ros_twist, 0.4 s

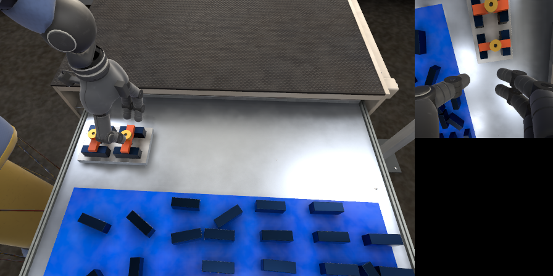R 582 172 193, 0 1 -100, 7 100 1, 44, tips 0 -35 177, 15 31 178, -15 31 178. Base. Camera 848 -98 670, -12 49 -86, 98 20 -3

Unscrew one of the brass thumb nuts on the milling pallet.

twist: {linear: {x: -0.057, y: 0.032, z: -0.051}, angular: {x: 0.00, y: -0.01, z: -0.03}}
gripper: {position: 0.041}
thumb: {thumb_x: 0.000, thumb_y: 0.006, thumb_z: 0.001}
index: {index_x: 0.000, index_y: 0.013, index_z: 0.001}
middle: {middle_x: 0.000, middle_y: 0.013, middle_z: 0.001}
cmd_vel: {linear: {x: 0.000, y: 0.000}, angular: {z: 0.000}}
